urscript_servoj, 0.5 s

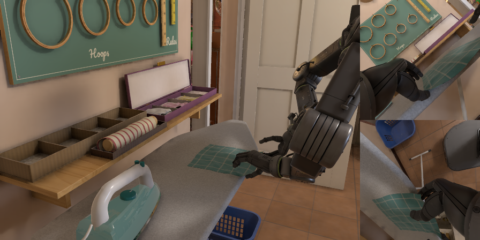R joints 50 31 -118 119 -14 -70 -84, 360 -17 908, 88 46 -14, -12 -6 -99, 36, tips 13 15 104, 17 64 105, 3 64 105, -10 64 103, -23 66 92. L joints 20 57 -93 113 -70 -68 121, 368 179 903, 66 -12 -74, -73 13 -67, 36, tips 13 -15 105, 17 -64 105, 4 -64 105, -10 -64 102, -23 -66 92. Torso joints 868. Base. Camera 89 1080 1366, 47 -83 -30, -87 -50 0
servoj([0.8774, 0.5339, -2.0623, 2.0686, -0.2526, -1.2188, -1.4743]) # right
rq_move(140) # right
set_thumb([0.013, 0.015, 0.104]) # right
set_index([0.017, 0.064, 0.105]) # right
set_middle([0.003, 0.064, 0.105]) # right
set_ring([-0.010, 0.064, 0.103]) # right
set_little([-0.023, 0.066, 0.092]) # right
servoj([0.3515, 0.9921, -1.6305, 1.9794, -1.2290, -1.1862, 2.1060]) # left
rq_move(140) # left
set_thumb([0.013, -0.015, 0.105]) # left
set_index([0.017, -0.064, 0.105]) # left
set_middle([0.004, -0.064, 0.105]) # left
set_ring([-0.010, -0.064, 0.102]) # left
set_little([-0.023, -0.066, 0.092]) # left
set_torso([0.868])
set_base([0.000, 0.000, 0.0000])

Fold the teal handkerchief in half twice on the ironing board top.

servoj([0.9885, 0.5203, -2.0324, 2.1132, 0.0978, -1.2043, -1.6116]) # right
rq_move(170) # right
set_thumb([0.013, 0.018, 0.104]) # right
set_index([0.017, 0.061, 0.105]) # right
set_middle([0.003, 0.062, 0.105]) # right
set_ring([-0.010, 0.060, 0.103]) # right
set_little([-0.023, 0.062, 0.092]) # right
servoj([0.3487, 0.9973, -1.6302, 1.9895, -1.2303, -1.1895, 2.1016]) # left
rq_move(167) # left
set_thumb([0.013, -0.017, 0.105]) # left
set_index([0.018, -0.062, 0.105]) # left
set_middle([0.003, -0.063, 0.105]) # left
set_ring([-0.010, -0.060, 0.102]) # left
set_little([-0.023, -0.062, 0.092]) # left
